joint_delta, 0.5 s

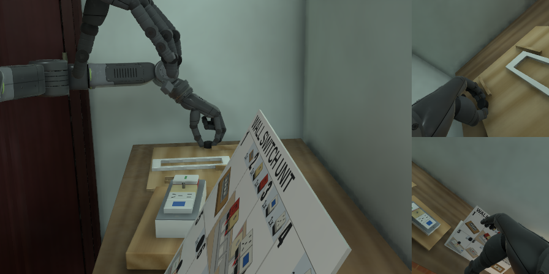R joints 134 45 -76 111 -87 102 -114, 435 -163 333, 0 0 -100, 100 0 0, 96, tips 15 -12 123, 21 106 124, 4 106 125, -13 107 122, -28 104 102. L joints 82 73 -72 62 102 -52 -25, 569 583 24, 4 -3 -100, -99 12 -5, 19, tips 15 -30 124, 24 -64 125, 6 -65 125, -10 -41 65, -22 -39 58. Torso joints 182. Base. Camera 508 -849 422, 4 97 -26, 100 -5 -3

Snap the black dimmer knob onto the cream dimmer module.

L527503511504481465514483t502484495i499509498m500510497r500500494l501500496 B500500500
